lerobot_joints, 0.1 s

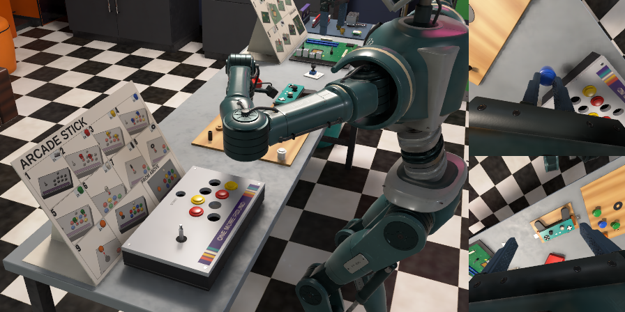R joints -23 134 45 117 131 -83 50, 353 -222 1146, 0 0 -100, 0 100 0, 110. L joints 79 71 -78 128 -92 93 -81, 350 275 964, 0 -1 -100, -67 75 -1, 23. Torso joints 400. Base. Camera -300 1214 1629, 49 -69 -53, -81 -58 1
{"right_j1.pos": -22.8, "right_j2.pos": 133.8, "right_j3.pos": 44.9, "right_j4.pos": 117.2, "right_j5.pos": 131.4, "right_j6.pos": -83.2, "right_j7.pos": 50.5, "right_grip.pos": 100, "left_j1.pos": 79.1, "left_j2.pos": 70.8, "left_j3.pos": -78.4, "left_j4.pos": 128.0, "left_j5.pos": -91.9, "left_j6.pos": 92.9, "left_j7.pos": -81.4, "left_grip.pos": 21, "t1.pos": 400.0, "forward.pos": 0.0, "left.pos": 0.0, "turn_left.pos": 0.0}

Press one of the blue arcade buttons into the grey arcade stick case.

{"right_j1.pos": -22.8, "right_j2.pos": 133.8, "right_j3.pos": 44.9, "right_j4.pos": 117.2, "right_j5.pos": 131.3, "right_j6.pos": -83.2, "right_j7.pos": 50.5, "right_grip.pos": 100, "left_j1.pos": 77.7, "left_j2.pos": 80.0, "left_j3.pos": -77.3, "left_j4.pos": 126.1, "left_j5.pos": -91.3, "left_j6.pos": 91.6, "left_j7.pos": -92.2, "left_grip.pos": 0, "t1.pos": 400.3, "forward.pos": -0.2, "left.pos": 0.2, "turn_left.pos": 0.0}
